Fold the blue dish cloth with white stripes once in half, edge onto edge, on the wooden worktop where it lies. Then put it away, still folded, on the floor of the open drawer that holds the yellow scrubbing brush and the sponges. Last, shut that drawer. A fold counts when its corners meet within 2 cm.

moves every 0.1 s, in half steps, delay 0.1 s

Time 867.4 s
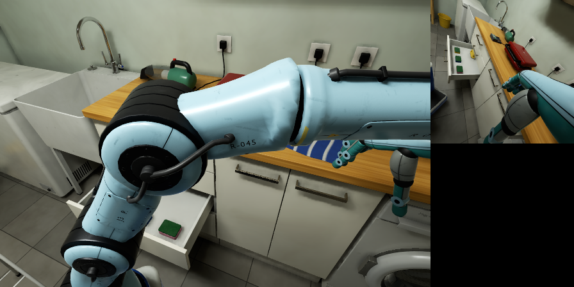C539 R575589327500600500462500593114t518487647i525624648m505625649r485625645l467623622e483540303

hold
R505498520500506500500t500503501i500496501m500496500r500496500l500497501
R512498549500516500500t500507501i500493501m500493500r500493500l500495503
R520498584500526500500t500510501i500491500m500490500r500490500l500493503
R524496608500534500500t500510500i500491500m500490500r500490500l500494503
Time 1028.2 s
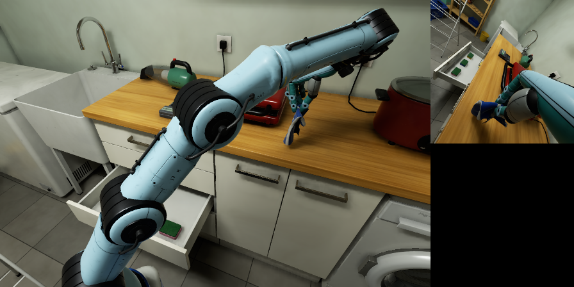C539 R565589408506599509417500555000t518545649i526562650m505562649r485557644l467560630e495555341

hold
hold
hold
hold
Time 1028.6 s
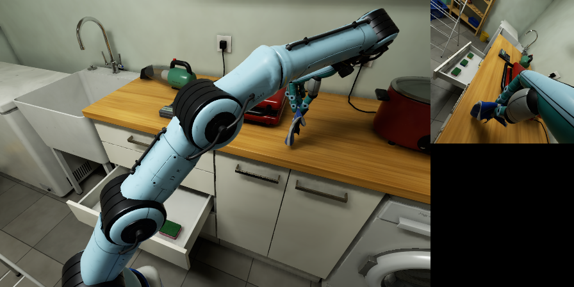C539 R565590408506599509417500555000t518545649i526562650m505562649r485557644l467560630e495555341

hold
hold
hold
hold
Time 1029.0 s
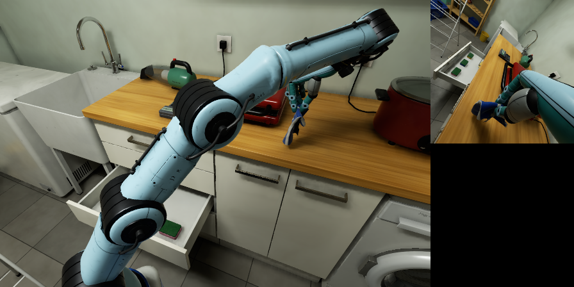C539 R565590408506599509417500555000t518545649i526562650m505562649r485557644l467560630e495555341

hold
hold
hold
hold
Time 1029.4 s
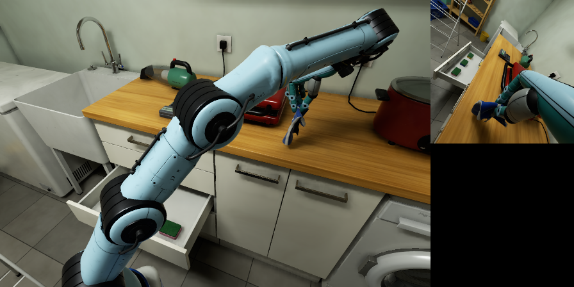C539 R565590408506599509417500555000t518545649i526562650m505562649r485557644l467560630e495555341

hold
hold
hold
hold
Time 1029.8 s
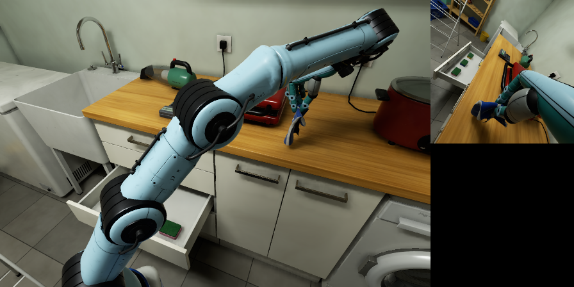C539 R565590408506599509417500555000t518545649i526562650m505562649r485557644l467560630e495555341

hold
hold
hold
hold
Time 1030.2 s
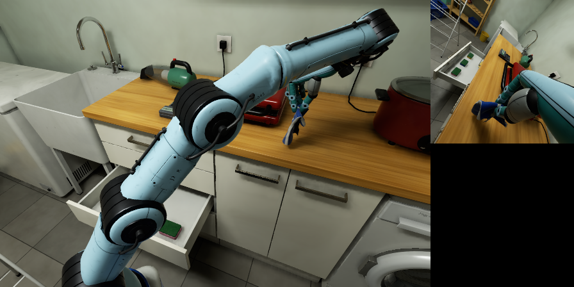C539 R565590408506599509417500555000t518545649i526562650m505562649r485557644l467560630e495555341

hold
hold
hold
hold
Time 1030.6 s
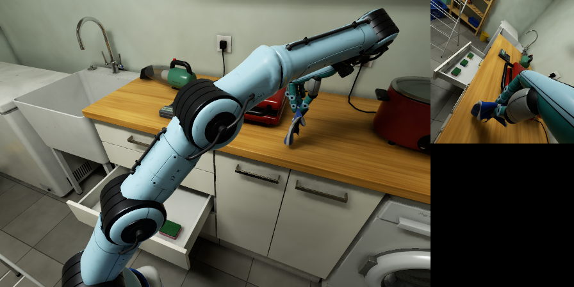C539 R565590408506599509417500555000t518545649i526562650m505562649r485557644l467560630e495555341

hold
hold
hold
R506500495498516501500
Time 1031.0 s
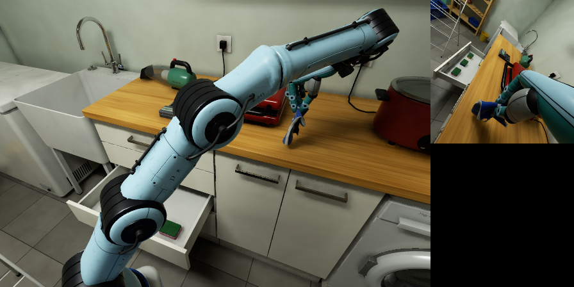C539 R565590408506599509417500555000t518545649i526562650m505562649r485557644l467560630e495555341

R513500494498530501500
R517500490499542503500
R518498491500546500500
R519498489500548500500
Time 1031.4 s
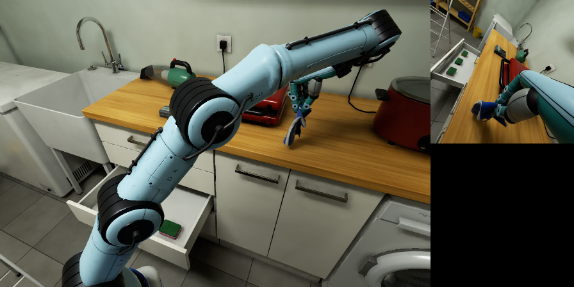C539 R567590407506600507427499569000t518545649i526562650m505562649r485557644l467560630e492552337

R520498491500548500500
R520498491500548500500
R520498491500548500500
R519498489500548500500
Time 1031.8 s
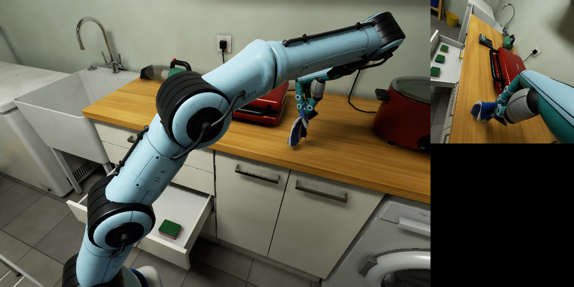C539 R570590405507600505450500586000t517545649i526562650m505563649r485557644l467560630e487547333

R520500491500548500500
R520500491500548500500
R520498491500548500500
R520498491500548500500
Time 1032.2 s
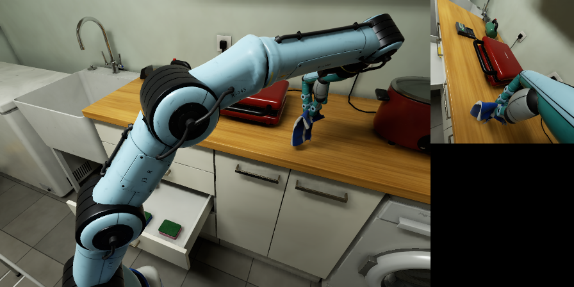C539 R574590404507600502476500597000t517545649i526562650m505563649r485557644l467560630e482544330

R520498491500546500500
R520498491500546500500
R520500491500548500500
R520498491500548500500
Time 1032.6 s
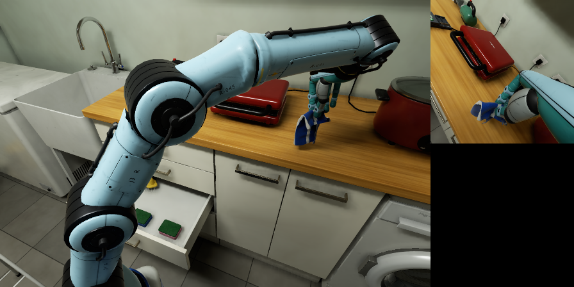C539 R577590402506600500504500600000t517546649i526562650m505563650r485557644l467560630e477541327

R520500491500548500500
R520498491502546499500
R520498491502548499500
R520498491500548500500
